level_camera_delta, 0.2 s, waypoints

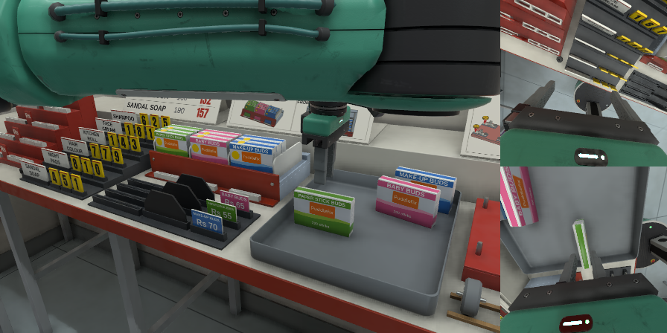R 125 283 645, -3 100 3, -53 1 -85, 27. L -583 124 995, 0 100 0, 95 0 -33, 110. Base. Camera 1226, -2 38 93, 100 5 0

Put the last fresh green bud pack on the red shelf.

R499500500498500496500 L500500500 B500500500
